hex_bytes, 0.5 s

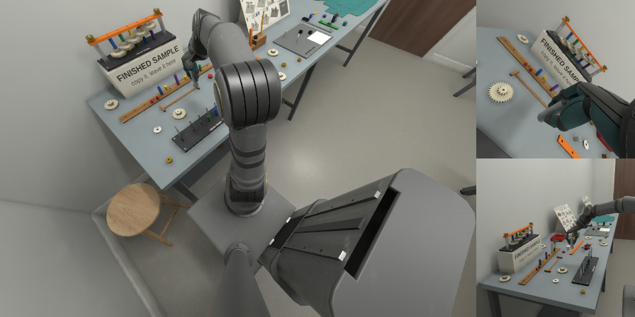R -167 407 549, 0 100 0, -74 0 67, 11, tips 13 29 104, 19 53 105, 5 52 104. Base. Camera 552, 0 90 44, 100 0 0

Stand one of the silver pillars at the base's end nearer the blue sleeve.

47F4497497F38117BDFFF800800800800800800800800800800800800
